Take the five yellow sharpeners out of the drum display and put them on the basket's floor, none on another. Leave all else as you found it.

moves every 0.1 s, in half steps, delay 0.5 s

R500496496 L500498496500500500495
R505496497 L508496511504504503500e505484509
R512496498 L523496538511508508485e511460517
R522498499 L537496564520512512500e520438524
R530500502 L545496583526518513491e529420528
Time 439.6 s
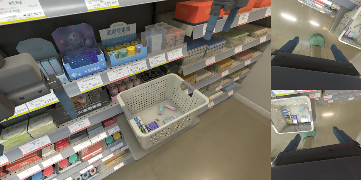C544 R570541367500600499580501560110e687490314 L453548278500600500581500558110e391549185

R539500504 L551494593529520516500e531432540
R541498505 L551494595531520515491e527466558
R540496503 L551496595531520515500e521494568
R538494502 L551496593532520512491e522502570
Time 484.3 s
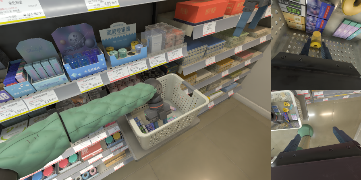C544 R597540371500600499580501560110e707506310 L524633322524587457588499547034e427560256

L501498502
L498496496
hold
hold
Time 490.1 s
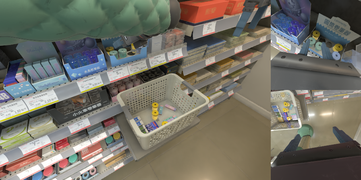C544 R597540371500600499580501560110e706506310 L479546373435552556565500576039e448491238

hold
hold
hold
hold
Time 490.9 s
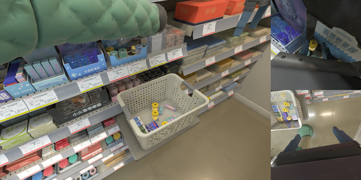C544 R597540370500600499580501560110e707506310 L470550383425547547553500585039e453496248

L494504494501492502500
L490512494501486502500
L489516497500484500500
L490516499502486499500
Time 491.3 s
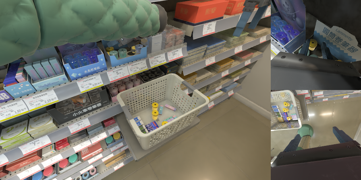C544 R597540371500600499580501560110e707506310 L470550383425547547553500585039e453496248

L494512497502488499500e521518530
L494506497500492500500
L498500501
L500498504
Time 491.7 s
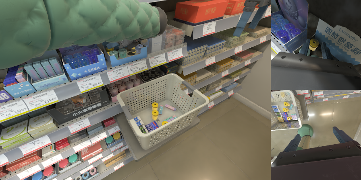C544 R597540371500600499580501560110e707506310 L469552383422546542548500588039e455497250

L497500506
L492504502
L493502499
hold
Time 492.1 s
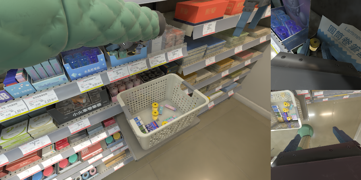C544 R597540371500600499580501560110e707506310 L468556383419547536541500591039e457499253

hold
hold
hold
hold
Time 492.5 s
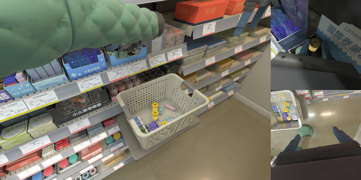C544 R597540371500600499580501560110e706506310 L467556385419547536541500591039e457500254

L497496495
hold
hold
L500496496
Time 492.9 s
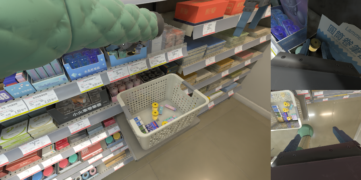C544 R597540371500600499580501560110e707506310 L467556385419547536541500591039e457500254

hold
hold
L498496496
L496496497500500500497
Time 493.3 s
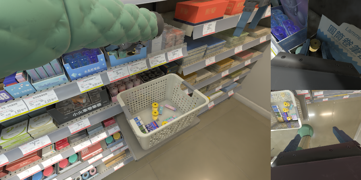C544 R597540371500600499580501560110e707506310 L467556385419547536541500591039e457500254

L495496496500500500509
hold
hold
L500496496500500500497
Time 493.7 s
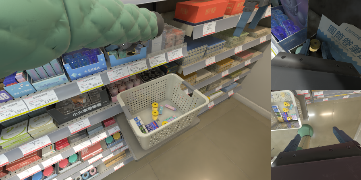C544 R597540371500600499580501560110e707506310 L467556385419547536541500591039e457500254

L501496497500500500496
L499496498502500499509
L498498496502500499497
hold
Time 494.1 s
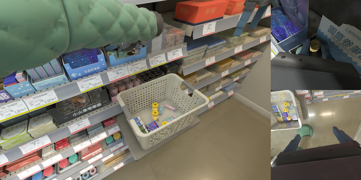C544 R597540371500600499580501560110e707506310 L466556385419547536541500591038e457500254

hold
L500496496
hold
L500492496501502502500
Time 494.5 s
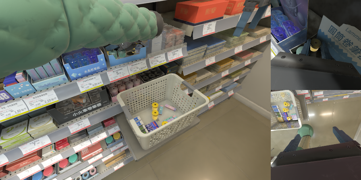C544 R597540371500600499580501560110e707506310 L466556385419547536541500591037e457500254

L501478493502512504500
L502460487503522505500e486486478
L504446486504530507500e479478466
L505440488507536508500e475480461
L504446491507534508500
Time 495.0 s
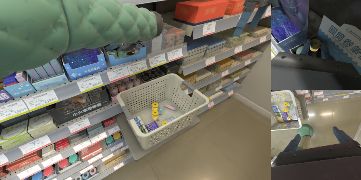C544 R597540371500600499580501560110e707506310 L466556385419547536541500591034e457500254

L505456493506528506500
L503474496503516505500
hold
hold
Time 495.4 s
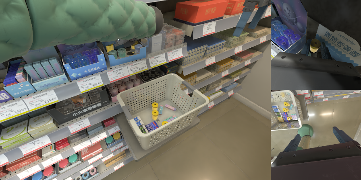C544 R597540371500600499580501560110e707506310 L467547384425542551557500582034e453495247

hold
hold
L499494494502500499500
hold
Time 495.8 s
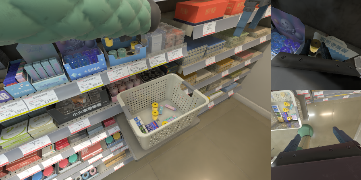C544 R597540370500600499580501560110e707506310 L467540383433537565570501572034e447492238

hold
L500498496
hold
hold
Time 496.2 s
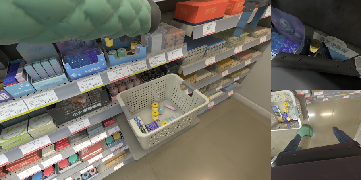C544 R597540371500600499580501560110e707506310 L467540383433537564569500572034e447491238

hold
L512492471499504498496e495498496
L524490444499510498509e484490475
L535490417496516497500e473486455
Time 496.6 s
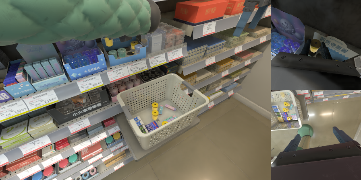C544 R597540371500600499580501560110e707506310 L467540383433537565570500572034e447492238

L545498403494518497500e470488448
L553512405492518493500e474494460
L556532419491514491500e480502479
L560554431488512491500e487508498
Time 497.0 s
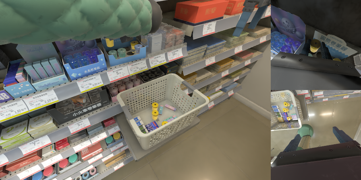C544 R597540371500600499580501560110e707506310 L469540380435537566571500570034e446491236

L562568439486510492500e492514511
L565572440486508492500e496516518
L562568439486508492500e500516521
L561566437485508490500e498518522
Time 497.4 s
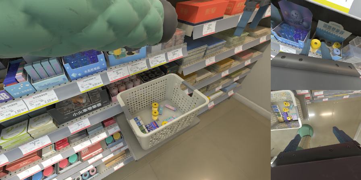C544 R597540370500600499580501560110e707506310 L480541360445542572580500561034e440486223

L558564439485508490500e500520525
L558568439486508492500e503520530
L556570440486508492500e502524533
L552574445485506492500e502528538
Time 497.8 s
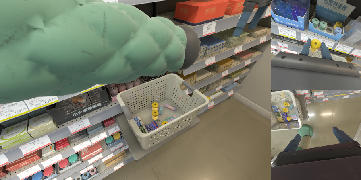C544 R597540371500600499580501560110e707506310 L493556348453552571584500555034e437487221

L544572451484504491500e503530539
L536574458484504491500e500534538
L524566464483502489500e496536534
L517548468474502487500
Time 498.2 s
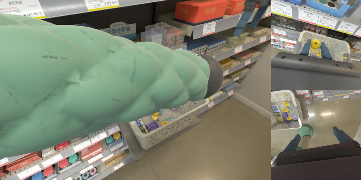C544 R597540370500600499580501560110e706506310 L506571335461562568587500549034e437489224

L511520474469500485500
L510506476468500483500
L510502476467500481500
L511500478465500482500
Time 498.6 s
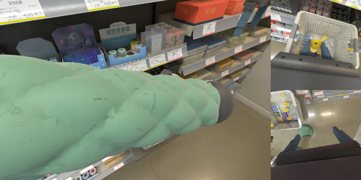C544 R597540371500600499580501560110e706506310 L516588326468572561589500547034e437494230

L509500479465500482500e488532516
L508500482471500484500
L505498488480500488500
L492502511487500493500
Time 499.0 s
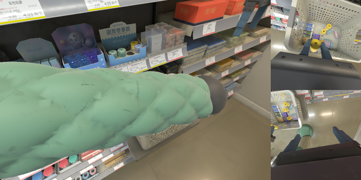C544 R597540371500600499580501560110e706506310 L518593321477587543589500546034e434499232

L482504537
L475512559
L472522570e512532539
L471538573e514536542
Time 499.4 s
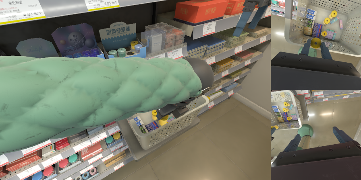C544 R597540371500600499580501560110e706506310 L520593317489597522589500546034e430505232

L474548569
L471550568
L470548566
L474546564e516548546
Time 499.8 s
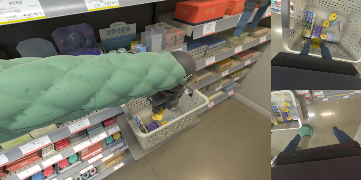C544 R597540371500600499580501560110e707506310 L516596327491598518589500546034e429510236

L479542557e518540542
L484532543
L487520527
L492506511
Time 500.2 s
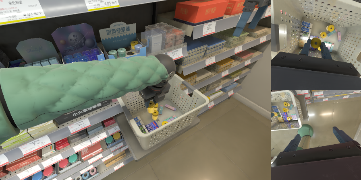C544 R597540371500600499580501560110e706506310 L510606343491598518589500546034e431518244

hold
hold
hold
hold
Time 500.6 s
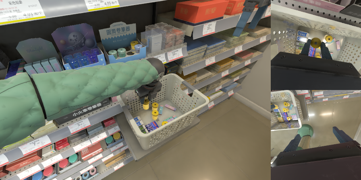C544 R597540371500600499580501560110e707506310 L505616355491598518589500546034e433526251

L502522499505500502500
L504546498509500504500
L503562496510500506500e512526523
L503560496512500505500e511524521
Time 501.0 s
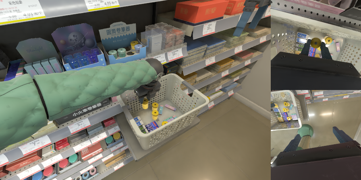C544 R597540370500600499580501560110e707506310 L505616356491598519589500546034e433527252

L503550496509500504500
L502536495
L499528494
L498524496
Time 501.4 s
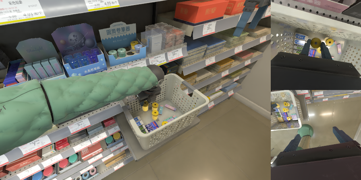C544 R597540371500600499580501560110e707506310 L505623356489597522589500546034e433529253

L499512498
hold
hold
L498502496500500500515
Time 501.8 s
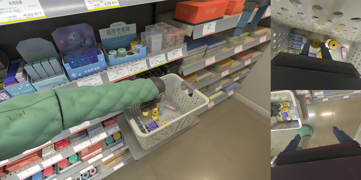C544 R597540371500600499580501560110e707506310 L506634356486595527589500546034e434533255

L498502496500500500511
hold
L501500497
hold
hold
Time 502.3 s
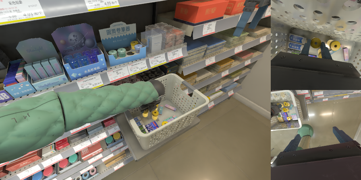C544 R597540371500600499580501560110e707506310 L505636356486595527589500547034e434535256

hold
hold
hold
hold
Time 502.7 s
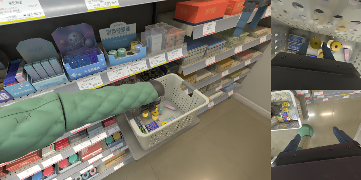C544 R597540371500600499580501560110e707506310 L505637356486595527589500547045e434535256

hold
L498470496e505492502
L497440495502502499497e503476494
L495416496505504502509e500464484
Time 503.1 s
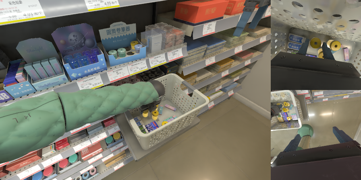C544 R597540371500600499580501560110e707506310 L506637356486595527589500547045e434535256

L492406498510506506497e500460479
L488398502515510508500e497456474
L486394503521514509500e494454469
L483392502523514508500e492454464
L485390501523516508500e491458462
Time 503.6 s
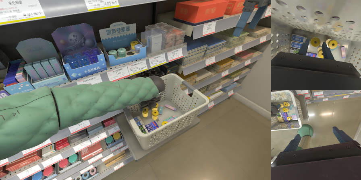C544 R597540371500600499580501560110e707506310 L505629356486595528589499546042e434531254

L484388504523514508500e487464459
L486388503523514508500e488468461
L485390501524516507500e487472459
L488390502524516507500e487474459
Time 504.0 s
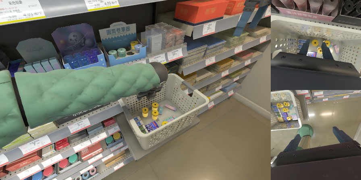C544 R597540371500600499580501560110e707506310 L503607357484590541593500538041e432519246

L489394501523514505500e487482464
L488394504525514505500e485486465
L486394517525516505500e485492472
L483402532526516502500e488504486
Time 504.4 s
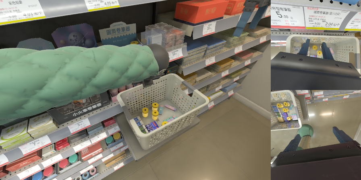C544 R597540371500600499580501560110e707506310 L499583358484580557596500527041e429509235

L482426555526516502500e491518509
L480454577522516502500e498532533
L482476589519514501500e504540550
L487490589518512499500e510544556
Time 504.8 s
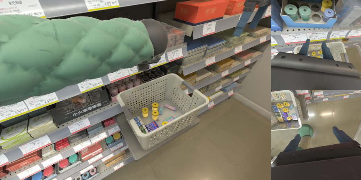C544 R597540371500600499580501560110e707506310 L497561359488568573599500516041e425503224

L489496585516514500500e511546558
L491498575512514501500e512546555
L500510550506518499500e509540545
L507518526502518499500
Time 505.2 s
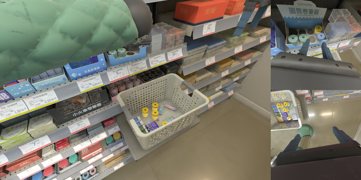C544 R597540371500600499580501560110e707506310 L493547373497555584600500504041e423504223

L503512505502512499500
hold
hold
L503498496
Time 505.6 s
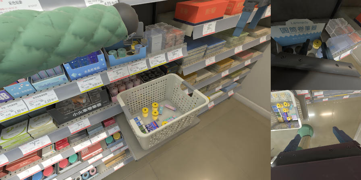C544 R597540371500600499580501560110e707506310 L491547392506547588600500493041e425512232

hold
hold
hold
L498498496
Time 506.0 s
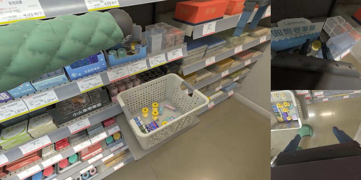C544 R596540371500600499580501560110e707506310 L491549394513546588599500486041e424516234

L500498496
hold
hold
hold
L504506503498506501500
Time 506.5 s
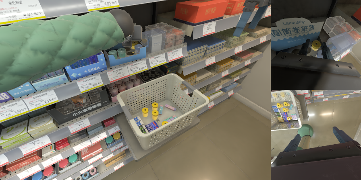C544 R597540371500600499580501560110e707506310 L492550394512546588599500486041e424516235

L505514509498514501500
L506518511500516500500
L507516508500514500500
L506512503500510500500e507520521
L504506500502508499500
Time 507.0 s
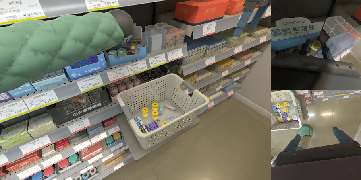C544 R597540371500600499580501560110e707506310 L492550394512546588599500486041e424516235

L499500498
L493500499
L495500503
L498504505
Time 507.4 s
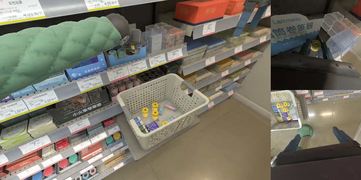C544 R596540371500600499580501560110e707506310 L493554397521547586597500476041e424520237

hold
hold
hold
L500498496498500501497
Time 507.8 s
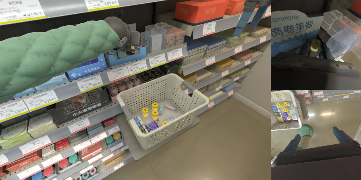C544 R597540371500600499580501560110e707506310 L493555398525547585596500472041e423521237

hold
L501498497501500502500
L501498497501500502497
L500498496500500500500
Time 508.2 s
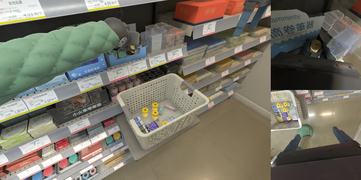C544 R597540371500600499580501560110e707506310 L493556399525546585596500472041e424522238

L500498496
L500494496502498499500
L502478495503488501500
L503460494504476500500
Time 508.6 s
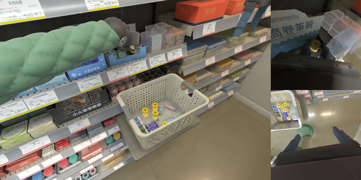C544 R597540371500600499580501560110e707506310 L493556400524547585596500472037e424522239

L502446487508468498500e528466510
L498442483512464498500e523474508
L494446485512468501500
L493456488509472500500
L495474491506484499500
